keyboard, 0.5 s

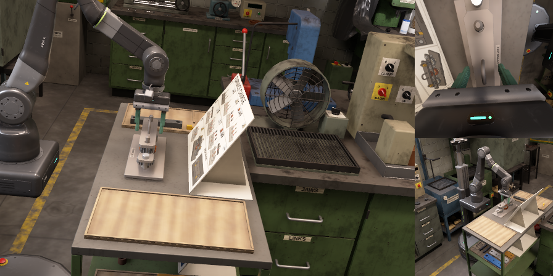R -107 626 1420, 0 100 0, -100 0 -4, 66. Base. Camera 737, 5 41 91, 99 -13 0

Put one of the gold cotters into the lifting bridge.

> r49 w8
